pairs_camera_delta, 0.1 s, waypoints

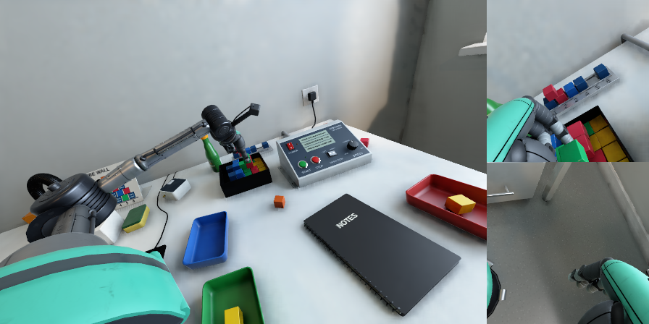R 396 613 -37, 3 96 29, 74 -21 64, 96, tips 15 -12 123, 21 106 124, 4 106 125, -13 107 122, -28 104 102. L 8 -21 610, 42 73 54, 18 52 -83, 10, tips 15 -29 124, 16 -65 125, 7 -44 67, -10 -40 60, -21 -40 54. Base. Head 48 15. Camera 1118, -28 -83 -48

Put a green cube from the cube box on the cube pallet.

R: position x=+0 y=+0 z=+0 rotation rx=+0.3 ry=+0.1 rz=-0.4 thumb thumb_x=+0 thumb_y=+0 thumb_z=+0 | L: position x=+16 y=-29 z=+48 rotation rx=+0.3 ry=+0.6 rz=-0.2 grip=-10 thumb thumb_x=+1 thumb_y=-11 thumb_z=-3 index index_x=+1 index_y=+11 index_z=-3 middle middle_x=+0 middle_y=+0 middle_z=-4 ring ring_x=+0 ring_y=-1 ring_z=-2 little little_x=+0 little_y=-1 little_z=-2 | base forward=+0 left=+0 turn_left=+0.0 | head pan=-0.1 tilt=+0.1
